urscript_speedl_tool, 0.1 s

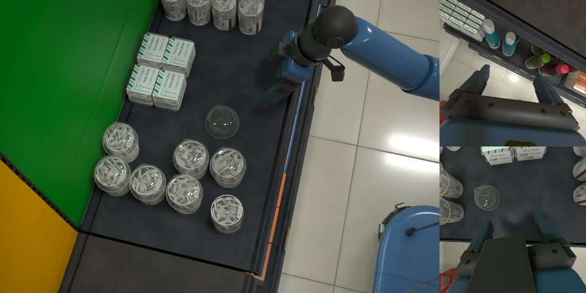R 70 1033 582, -52 85 -1, 9 6 99, 90. L 80 1047 -229, -49 87 -1, -6 -3 100, 94. Camera 1101, -2 92 39, 100 2 0

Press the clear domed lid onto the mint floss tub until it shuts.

speedl(in_tool([0.106, -0.175, 0.071, 0.06, 0.86, -0.34]), a=5) # right
rq_move(11) # right
speedl(in_tool([0.001, 0.001, 0.000, 0.00, 0.00, 0.00]), a=5) # left
rq_move(0) # left
